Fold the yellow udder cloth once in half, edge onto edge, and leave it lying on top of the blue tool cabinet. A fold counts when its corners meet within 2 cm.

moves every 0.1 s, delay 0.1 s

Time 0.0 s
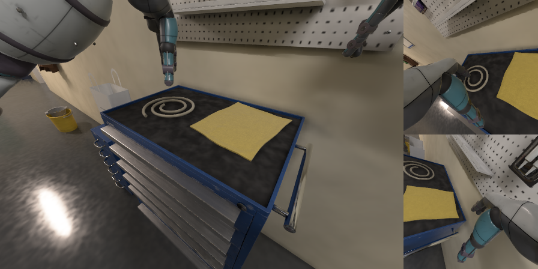C535 R592511334500600500486500599119t521487652i530630654m506630655e667505232 L477524356500600500514500401119t521514652i530370654m506370654e387531303

hold
R499501500t500503501i500497501m500496500 L501500501t500497501i500503501m500504500
R498502501500501500500t500507501i500493501m500493500 L502501502500501500500t500493501i500507501m500507500e497495498
R496505501500503500500t500510501i500490501m500490500 L505503504500503500500t500490501i500510501m500510500e495492496
R494508502500505500500t500510500i500490500m500490500 L506505506500505500500t500490500i500510500m500510500e495493496
R491511503500507501500t500510500i500491500m500489500 L510507508500507499500t500490500i500509500m500511500e496494497
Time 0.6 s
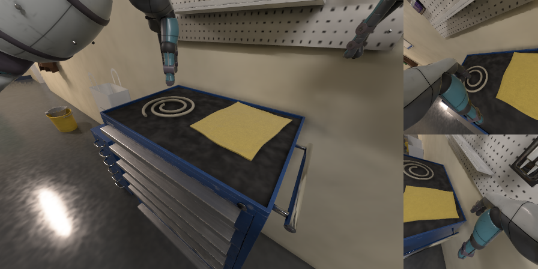C535 R591512335500600500489500599104t522496653i530620655m506621654e667503232 L478525357500600500512500401104t522504653i530380655m506379654e386529302

R488514504500509501500t500510500i500490500m500489500 L513511510500509499500t500490500i500510500m500511500e496494497
R486516505501511501500t500511500i500490500m500489500 L516512513500511498500t500489500i500510500m500511500e498496498
R484517506501512501500t500511500i500490500m500490500 L517513514500513498500t500489500i500510500m500510500
R482521506501514501500t500511500i500490500m500490500 L518516515500514498500t500489500i500510500m500510500
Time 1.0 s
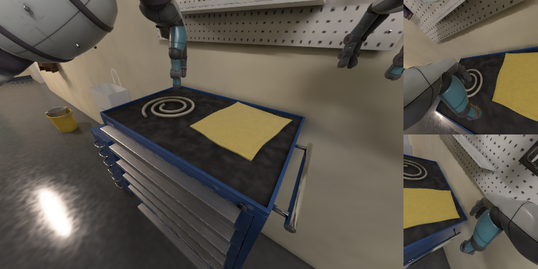C535 R586518337499600500502500600078t521509653i530607655m506607654e665497233 L484529362501600499498499400078t522491653i530393655m506393654e386528302

R480523507501515501500t500510500i500490500m500489500 L521517517500515498500t500490500i500511500m500511500
R478525508501515501500t500502500i500498500m500498500 L522517519500515498500t500497500i500502500m500501500
R478526508500516501500t501512499i500492499m500496499 L524517520500516498500t500488499i500507499m500504499
R478526507500517502500t500499500i500497500m500498500 L524517520500517498500t500501500i500502500m500502500
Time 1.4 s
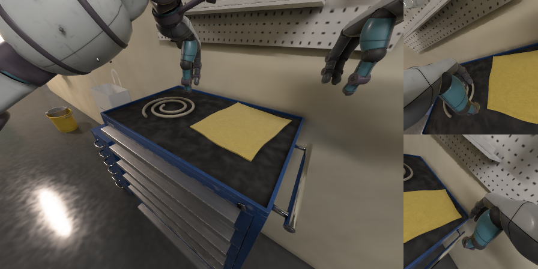C535 R577528340498600501524499597060t522518653i530598655m506598655e657483236 L493536369502600498477499403059t522482653i530402655m506401654e391534305

R478526506501516502500t500501500i500498500m500497500 L524517519500517498500t500499500i500502500
R479526506501516501500t500507499i500495499m500497500 L523518519500516498500t500494499i500505499m500503500e518522510
R480525506501516501500t500501500i500501500m500499500 L523518518500516498500t500499500i500500499m500501500
R481524507501515501500i500502500 L522517518500515498500t500501500i500499500
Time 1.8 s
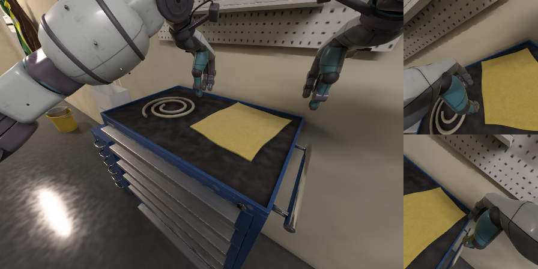C535 R568539342497600502546499589048t522525653i530592654m506594654e645468245 L503543377503600497454498411048t522475653i530408654m506406654e399542310

R482522507501514501500m500501500 L520515517501514498500i500497501
R483521506501512501500 L519514514500513498500
R484518506500511501500e478490527 L516512513500511499500
R487515505500509501500e486499526 L514509511500509499500
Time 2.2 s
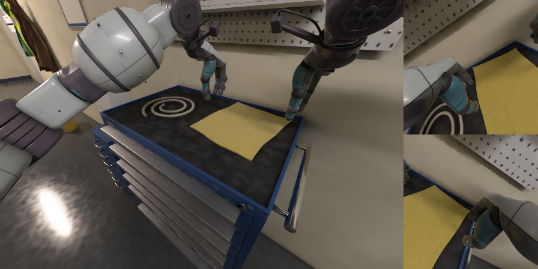C535 R561548345496600504562499578053t522522653i530595654m506595654e633460255 L511549383505600495437499422052t521478653i530405655m506405654e406546313

R491513504500508501500e492503523 L512508510501507499500
R493509503501506501500e494502516 L509506507501505499500
R495506501 L505504503500504500500
R497503500500501500500 L502502501
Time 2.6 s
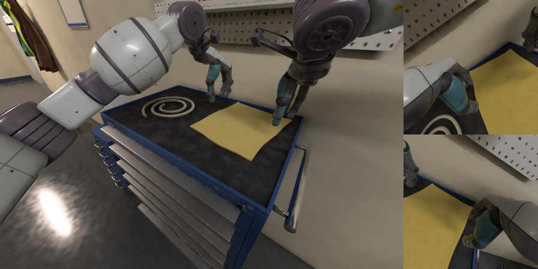C535 R557552347495600505570500571053t522522653i530595654m506595654e630460262 L515552387505600495430500428052t521478653i530405655m506405654e410548314

hold
hold
L500501500
R499502501e502504504 L501503499
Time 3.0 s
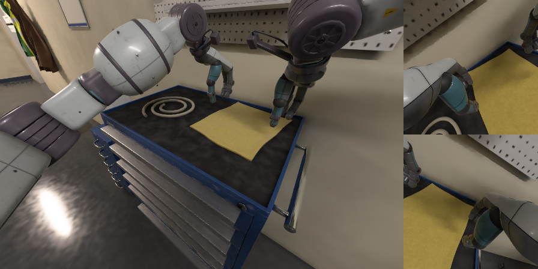C535 R556553347495600505571500571053t522522653i530595654m506595654e629460263 L516553387504600495429499429052t521478653i530405655m506405654e410548314

R498504503e503508509 L501505498501500499500
R497508505e502509513 L502508498
R495512506500500499500e498509516 L503511497501500500500
R493514506e493505517 L503514496501500500500
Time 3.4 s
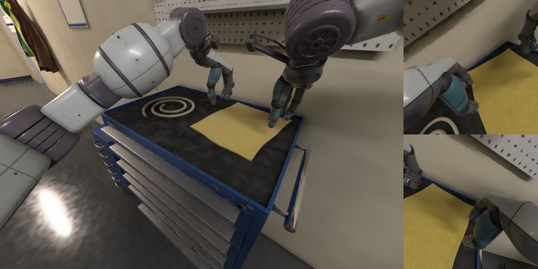C535 R555555348496600505571500571053t522522653i530595654m506595654e630464268 L516555387505600496429501429052t521478653i530405655m506405654e409550314

R492515507500500499500e490502516 L502516496
R493514507500500499500e491503516 L502514496501500500500
R495514506e495508516 L503513496501500500500
R497510504501500499500e500511514 L503509497
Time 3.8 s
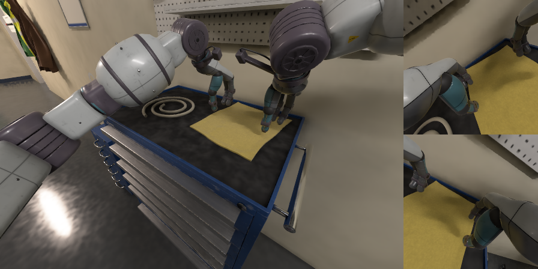C535 R553561351498600505571498571053t522522653i530595654m506595654e627465274 L518561385505600497429502429052t521478653i530405655m506405654e408554313

R498507502e503511510 L502507499
R499503501e502507505
Re501503502
hold
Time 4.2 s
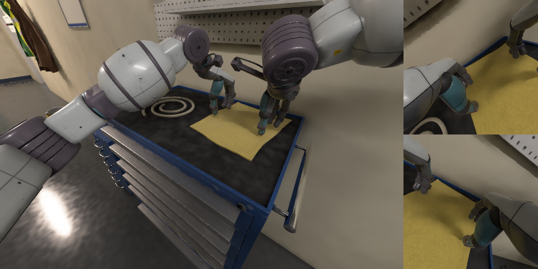C535 R552564352498600506571497571053t522522653i530595654m506595654e627468277 L518564384505600498429502429052t521478653i530405655m506405654e408555312

L500500499
hold
R500501500 L500502500
R500502500 L500503500
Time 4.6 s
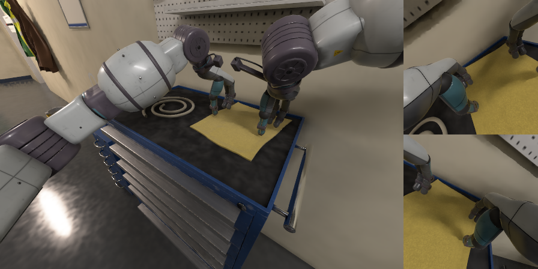C535 R552564352498600506571497571053t522522653i530595654m506595654e628468277 L518564384505600498429502429052t521478653i530405655m506405654e408555313

R500503500 L500503500
R500504500 L500503500
R500504500 L501503500
R500503500 L501504500
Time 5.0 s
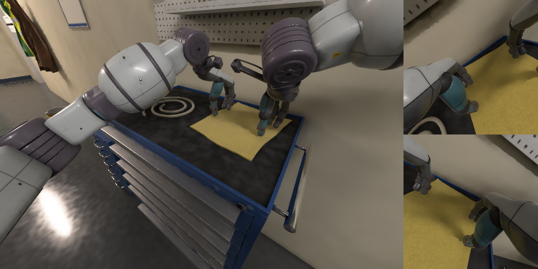C535 R552565352498600506571497571053t522522653i530595654m506595654e627469278 L518565384505600498429502429052t521478653i530405655m506405654e408556312

R500503501 L500503500
R500503500 L500503500
R500503500 L500503500
R500503500 L501504500
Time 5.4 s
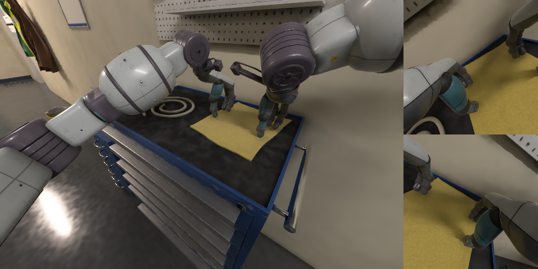C535 R552566352498600506571497571053t522522653i530595654m506595654e627469278 L518566384505600498429502429052t521478653i530405655m506405654e407557312

R500503501 L500504500
R500503500 L500504500
Rt500499500
Lt500501501
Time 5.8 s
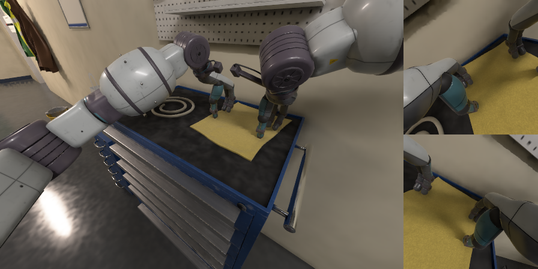C535 R552567352498600506571497571053t522522653i530595654m506595654e627469279 L518567384505600498429502429052t521478653i530405655m506405654e407558312

R500502501
hold
Lm500499500
R500503501499500500500 Lt500502500
R500503501499500501500m500500501 L501504501499500501500
R500503501498500502500t500498501 L501505501
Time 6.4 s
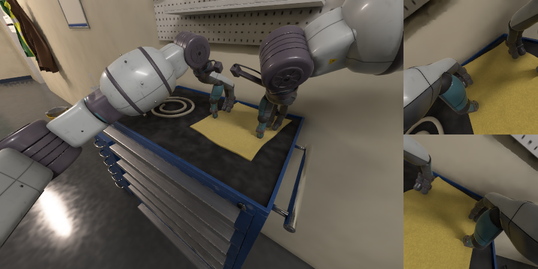C535 R552567352498600505571498571053t521522653i530595654m506595654e627469279 L518567385505600498429502429052t521478653i530405655m506405654e408558312

L501504501498500501500m499499501
R500503500499500501500 Lt501502500
R500504500 L500505500499500501500
L499505500
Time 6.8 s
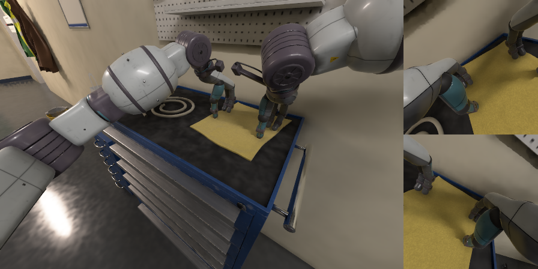C535 R552567352496600504571500571053t521521654i530595654m506595655e628470279 L519567385504600496429500429053t521479653i530406655m505406654e409557313

hold
Rt500499499 L499504501t501501500m500499501
hold
Lm501498501
Rm499500500
Rt499499500
Li501499499
Rt500501500i500498500m500499500 Lt500499500i500502500m500501501
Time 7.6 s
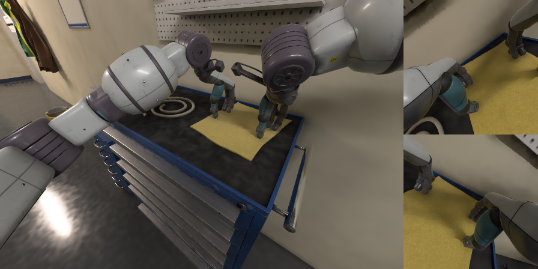C535 R552567352496600504571500571054t521521653i530595654m505595654e628470279 L519567385503600496429500429053t522479653i530405654m506405654e409557313

R500503500500501500500t500504500i500495500m500496500 L500504500500500500500t500495500i500505500m500505500
R500503500501501499500 L500504500500500499500i500504500
Rt500504500i500495500m500496500 Lt499495500i500505500m500505500
Rt500504500i500495500m500496500 L499504501t500496500i500505500m500505500
R501504501i500495500 L500504501500500500500t500496500
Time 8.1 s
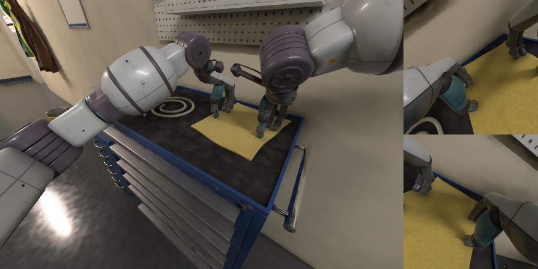C535 R552567352497600505571498570046t521523653i530589654m505590654e627470279 L519567384504600497429501429044t522475653i530411655m506411654e408557313

Rt500504500i500495500m500496501 Lt500495500i500505500m500504500
Rt500504500i500495500m500497501 L499505501t500495500i500505500m500504500
R500503501t500504500i500495500m500496501 Lt500495500i500505500m500504500
R500503501500500499500t500504500i500495500m500496500 Lt500494500i500505500m500504501
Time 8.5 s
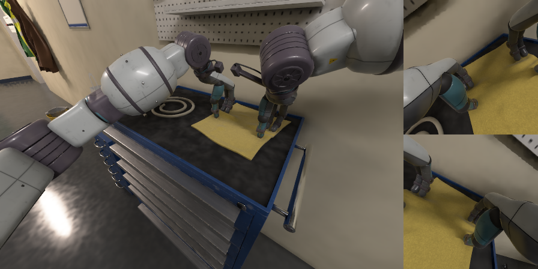C535 R552567352497600505571499570039t521526653i529584655m506586654e627470279 L519567384504600497429501429036t522472654i530416655m506416654e408557313

Rt500505500i500495500m500495500 L500504502i500505500m500504501
Ri500495500m500495500 Lt500494500i500505500m500504500
R501504500t500505500i500495500m500496500 Lt500494500i500505500m500505500
Rt500505500i500495500m500496500 Lt499494500i500505500m500505500
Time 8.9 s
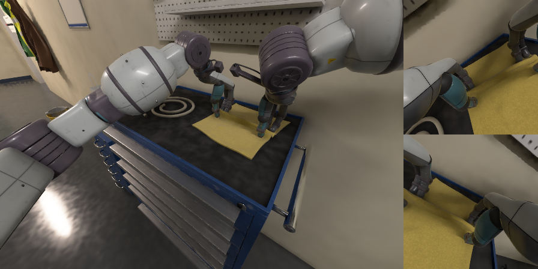C535 R552567352498600505571498570028t521530653i529577655m506580654e627469279 L519567384504600497429501429024t522466654i530423655m506422654e408557313

Rt500505500i500494500m500496500 Lt499494499i500506500m499504500
R501503501501500499500t500506500i500494500m500496501 L500505501500500499500t500493499i500506500m499505500
Rt500506500i500494500m500496501 Li500506500
R500504501t500506500i500494500m500496500 Lt500496500i500506499m500504500
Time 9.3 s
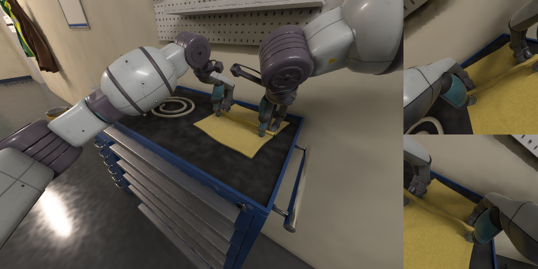C535 R552567352498600506571497570017t522535653i529571655m506575654e627469279 L519567384505600497429502430010t521459653i530429655m505428654e408558313

Rt500506500i500493500m500495500 L500504501500500500500t500496500i500507499m500504500
Rt500506500i500493499m500495500 Lt500496500i500506500m500504501
R501503501t500507499i500493498m500495500 Lt500495500i500505500m500504501
Rt500502499m500495500 L500505501t500494500i500506499m500505500
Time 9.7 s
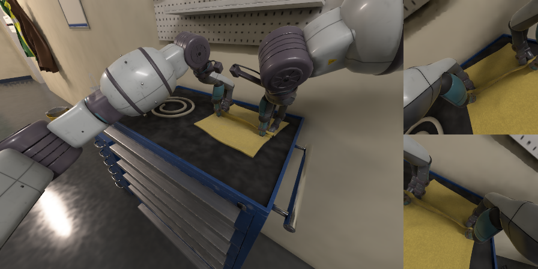C535 R552567352498600506571497570007t521539654i530565655m506568654e627469279 L519567384505600498429502430003t521457654i530434656m506433655e408558313

R501504501i500498499m500495500 Lt500498500i500504499m500506500
Rm500495500 Lt500493498i500507498m500501499
Rt500504500m500500499 Lt501489497i499509497m501502499
Rt500508499i500496499m500500499 Lt501485496i499511496m501503498
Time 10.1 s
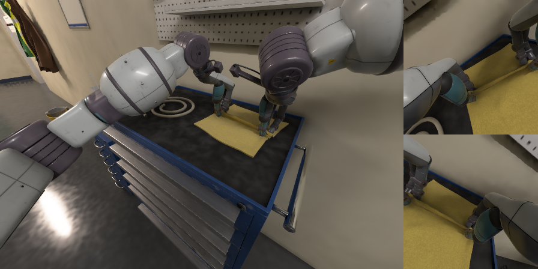C535 R552567352498600506571497570004t521538653i530563655m506563655e627469279 L519567384505600498429502430001t521457654i531435656m505436655e408558313

Rt501514497i500492498m500498499 Lt501482495i499513495m500505498
R501503501t502522494i499486495m501494498 L500504501t502474491i499518493m500507497
R501503501t503529490i499482492m501491496 Lt503470489i498522491m501509496
Rt503529490i499482492m501491496
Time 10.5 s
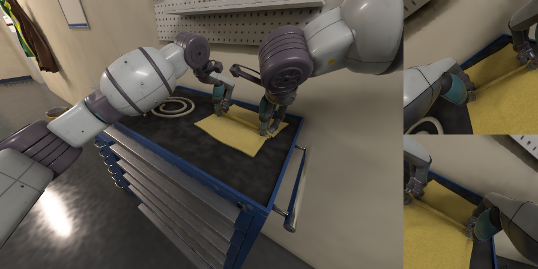C535 R552567352498600506571497570001t521541654i529561655m506562654e627469279 L519567384505600498429502430000t522456654i532436655m505437654e408558313

Ri500481492 Lt503470488
Ri502481492
Rt504529490
Rm500493497 L499503502
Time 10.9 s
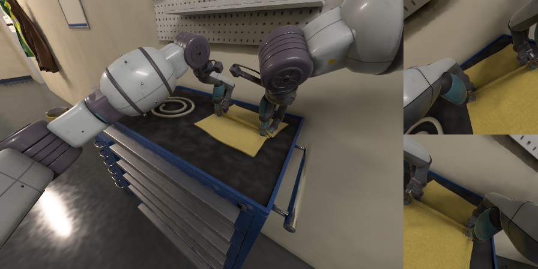C535 R552567352498600506571497570000t521542654i531561654m506561653e627469279 L519567384505600498429502430000t521456654i530437655m506438654e408558313

hold
hold
R501502500t503530489
R501501500 L499502501501500500500
R501499500 L499500501
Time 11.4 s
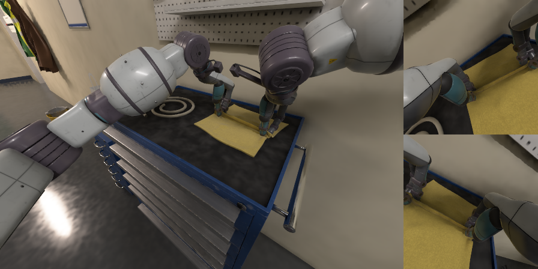C535 R552567352498600506571497570000t521542654i531561654m506560653e627469279 L519567384505600498429502430000t521456654i530437655m506438654e408558312

R501496500 L499497501501500499500
R501493500501500499500m501493497 L500494501
R501491499 L500492501501500499500
R501490499501500499500 L500490501
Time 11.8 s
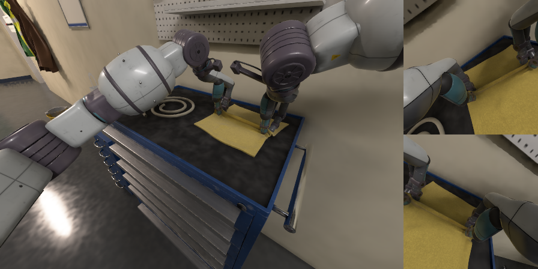C535 R552564352499600507571496570000t522542654i531561654m506560654e627468277 L519565384506600499429504430000t521456654i530437655m506438654e407557312

R501488500501500499500 L500488501502500499500
R501487501502500498500 L501487501502500499500
R501486501 L500486501502500498500
R501486501501500498500m500493496 L501485501502500498500
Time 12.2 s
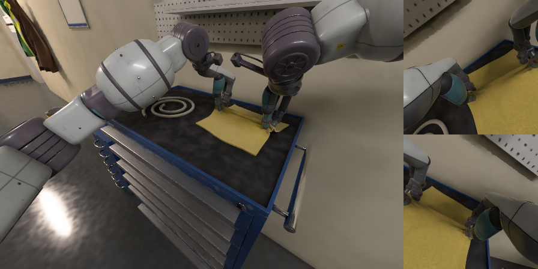C535 R553559352501600509571493570000t522542654i531561654m506560654e626466275 L519560385508600501429507430000t521456654i530436655m506438654e408556312

R502486501502500498500 L501486502502500498500
R502488501502499498500 L501488502
R501493500 L500493501501500499500
R500498500500500499500
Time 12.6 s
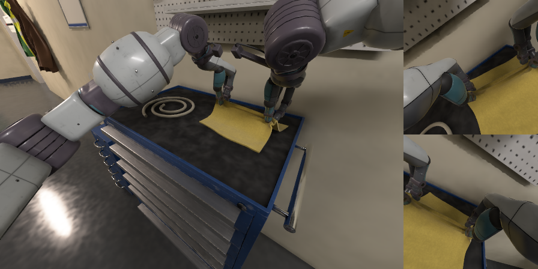C535 R553554353503599511570490570000t522542654i531561654m505560653e626464273 L520554385510599503429510430000t521456654i530436655m506438654e408554313

hold
hold
hold
hold
R501498500 L500498501
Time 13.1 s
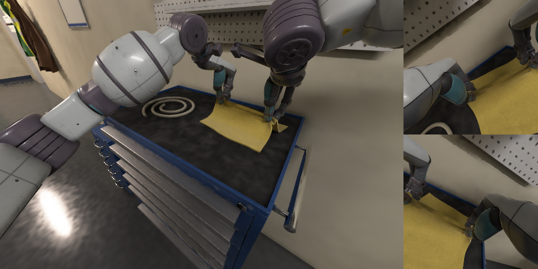C535 R553554353503599511571490570000t522542654i531561654m505560653e626463273 L520555385511599504429510430000t521456654i530436655m506438654e408554313

R501496501 L500496501
R501493502501500499500e504504500 L501493502501500499500
R502490502502500498500e506507502 L502490502502500498500
R503487503502500498500e508509502 L503487503502500498500
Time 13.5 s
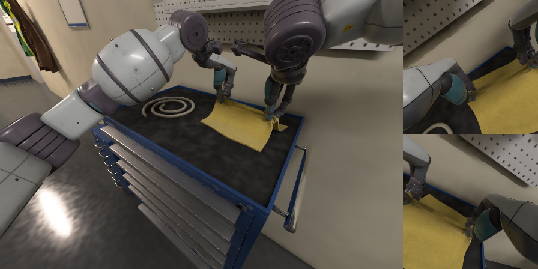C535 R553552353504599512570489570000t522542654i531561654m505560653e627465273 L520552386512599504429511430000t521456654i530436655m506438654e408553313

R503485503503500497500e505504500 L504484503503500498500
R504483503503500497500 L504482503503500497500
R503480503503500497500 L504480504503500497500
R503479503503500497500 L503479504503500497500
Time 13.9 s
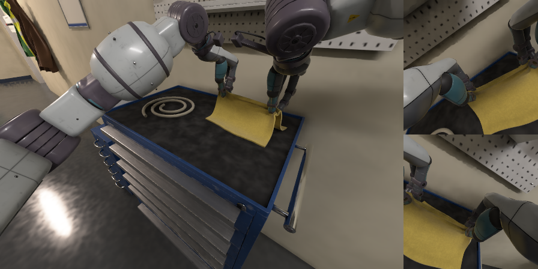C535 R555545355508598515570483569000t522542654i531561654m505560653e628465272 L522546387515599508430516431000t521455654i530436655m506438654e409551314

R504480504503500496500 L504480504503500497500e501491501
R505481504503500497500 L504482503503500497500
R504483504503500497500 L504483503503500497500
R503486503 L503485503503500497500
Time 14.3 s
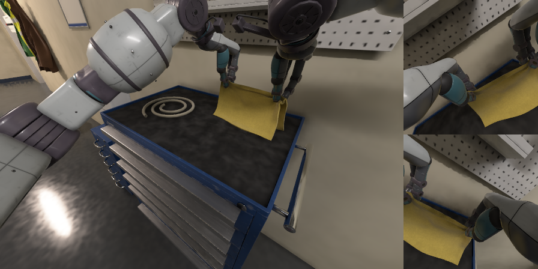C535 R557538356512597519569478569000t522542654i531561655m505560653e627462270 L523538389519598511431521431000t521455654i530436655m506438654e410548314

R502489503502500498500 L502488502502500498500
R502492502 L501492502
R502494501501500499500 L501495501501500499500
R501497500501500499500 L500498501
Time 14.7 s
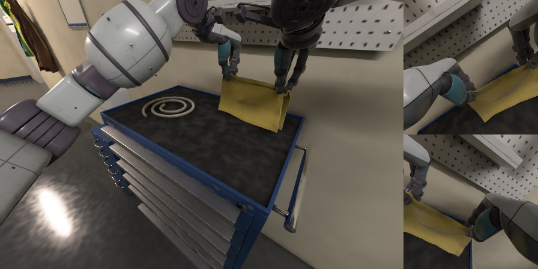C535 R558533358514597522569475568000t522542654i531561655m505560653e627461268 L525533390521597514431525432000t521455654i530436655m506437654e411546315

hold
hold
hold
hold
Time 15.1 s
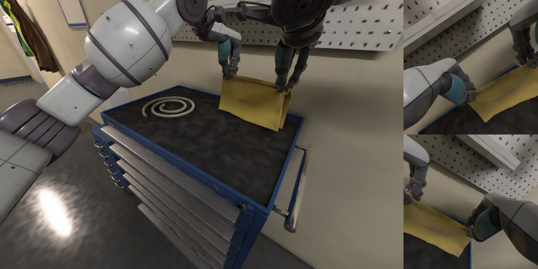C535 R558532358515596522569474568000t522542654i531561655m505560653e627460268 L525533390522596515432526432000t521455654i530436655m506437654e411547314

hold
hold
hold
hold
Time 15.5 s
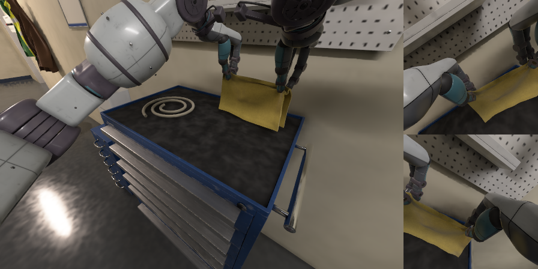C535 R558532358515596522569474568000t522542654i531561655m505560653e626460268 L525533390522596515432526432000t521455654i530436655m506437654e411547314

hold
hold
hold
hold
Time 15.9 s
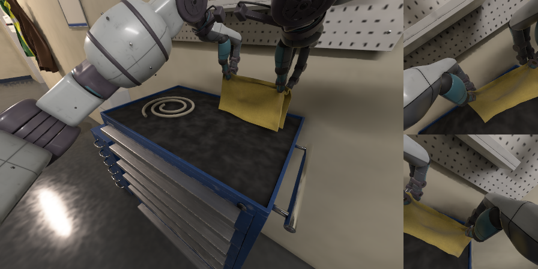C535 R558532358515596522569474568000t522542654i531561655m505560653e626460268 L525533390522596515432526432000t521455654i530436655m506437654e411547314

hold
hold
hold
hold
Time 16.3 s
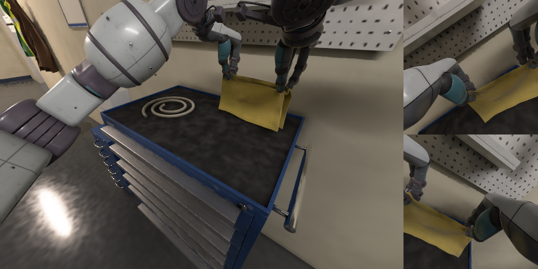C535 R558532358515596522569474568000t522542654i531561655m505560653e626460268 L525533390522596515432526432000t521455654i530436655m506437654e411547314

hold
hold
hold
hold
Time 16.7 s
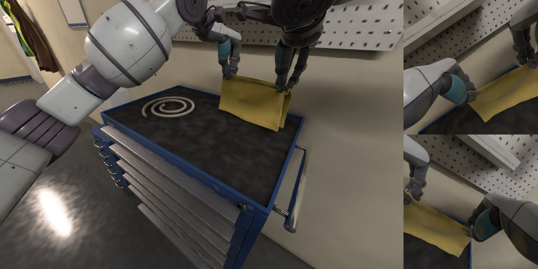C535 R558532358515596522569474568000t522542654i531561655m505560653e626460268 L525533390522596515432526432000t521455654i530436655m506437654e411547314

hold
hold
hold
hold
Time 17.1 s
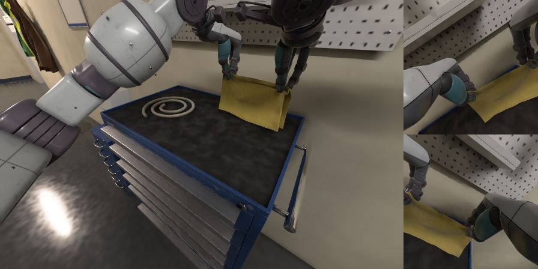C535 R558532358515596522569474568000t522542654i531561655m505560653e627460268 L525533390522596515432526432000t521455654i530436655m506437654e411547314

hold
hold
hold
R500502500 L500502500
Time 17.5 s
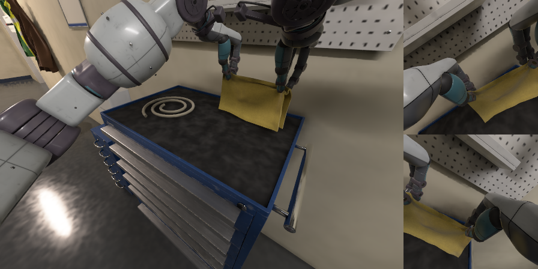C535 R558532358515596522569474568000t522542654i531561655m505560653e626460268 L525533390522596515432526432000t521455654i530436655m506437654e411547314

R500504500 L499504500
R499507499 L498507499
R498509498 L497509498
R496509495 L496510496
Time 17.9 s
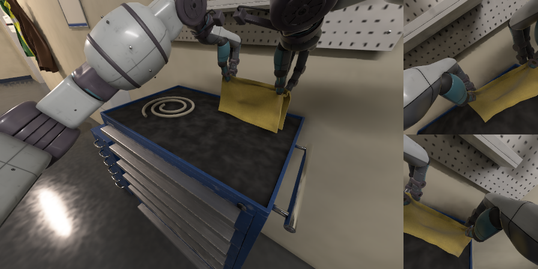C535 R557535357515596523569474568000t522542654i531561655m505560653e626461269 L524535389522596515432526432000t521455654i530436655m506437654e410549314

R494509493e498502505 L494509494
R491508491 L492508492
R490507490 L490506490
R488506489 L487505489
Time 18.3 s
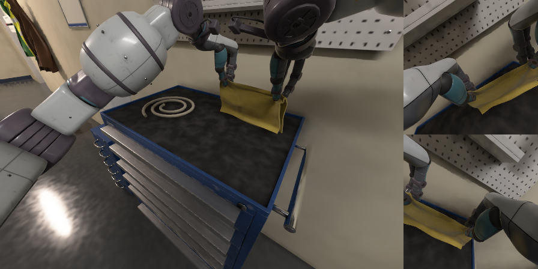C535 R554538354515596523569473568000t522542654i531561655m505560653e624460270 L521539386522596515432526432000t521455654i530436655m506437654e406552312

R487505487 L486504487
R486505486 L485505486
R486506486 L486507486e482505491
R486509485e495503511 L486509486
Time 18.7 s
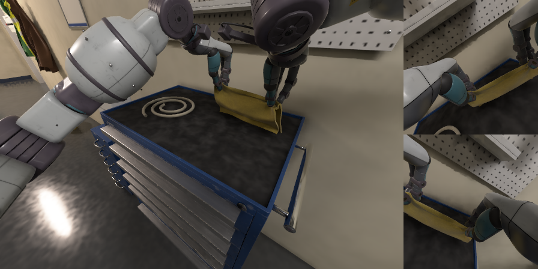C535 R549540349515596523569473568000t522542654i531561655m505560653e620458272 L515541381522596515432526432000t521455654i530436655m506437654e399555309

R486511485e499511517 L486510486
R487513486e496508516 L485512487
R487513486 L485513487
R485513485 L484514486
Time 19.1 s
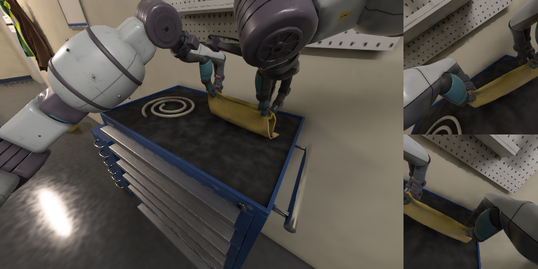C535 R543545342515596523569473568000t522542654i531561655m505560653e617460277 L509546375522596515432526432000t521455654i530436655m506437654e391558304

R484514485 L484514485
R485516485 L485516486
R486518486e487506519 L485518486
R486518486e491514524 L485518486
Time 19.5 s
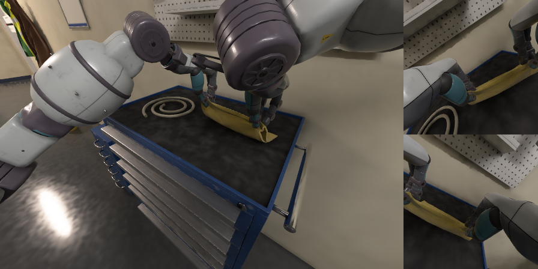C535 R537552336515596523568473568000t522542654i531561655m505560653e611459283 L503552369522596515432526432000t521455654i530436655m506437654e384564299

R487517487e489511522 L485517487
R487515487 L486516487
R486514487 L486515486
R487513487e487509517 L488514487
